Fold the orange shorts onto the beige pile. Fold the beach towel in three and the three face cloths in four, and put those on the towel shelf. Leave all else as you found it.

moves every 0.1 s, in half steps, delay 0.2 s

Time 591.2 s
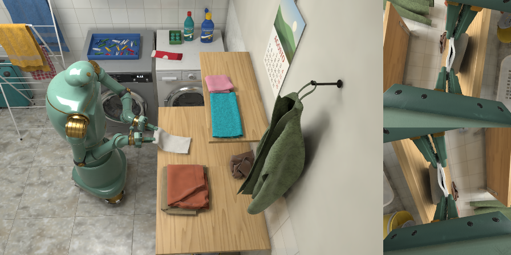C552 R455877518597516516516401503004e335899493 L456878540591518462483598507006e387886626

R537428506500494496500 L532426510500494496500e533474486
R537430506498494496500 L534428508500494496500
R535430507498494496500 L534428508500494496500
R532428510500494496500 L534428508498494496500
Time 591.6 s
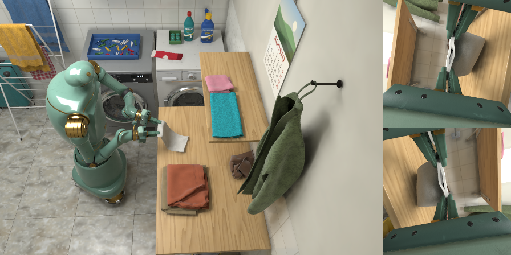C552 R463862519597514521513401504004e352900493 L462862542593516467485599506006e394881622

R525432518501494497500 L525432518499494498500
R517436525499496498500e569482530 L515438526499494498500
R512438530499496498500e562478540 L508440529
R513438531 L508440529499496498500
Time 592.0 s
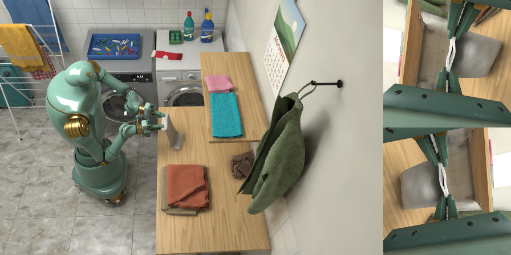C552 R469848522596512524512401505004e370897494 L469848545594514470487599505006e399876618

R513438531499496498500 L508440531501496497500
R513440531499496498500 L510442530501496497500e521476504
R512440530501496497500 L510442530499496498500
R513438531501496497500 L508440531499496498500
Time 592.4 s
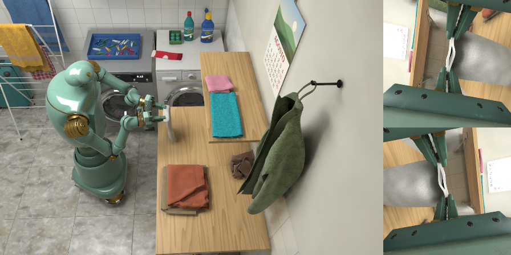C552 R472835529596512527511401506004e383891502 L470836551595513473488599505006e403872618

R504438537 L503438538
R498442542499498498500 L497440545
R493442546e540460529 L494440548499498498500
R491442547e543456519 L494438548
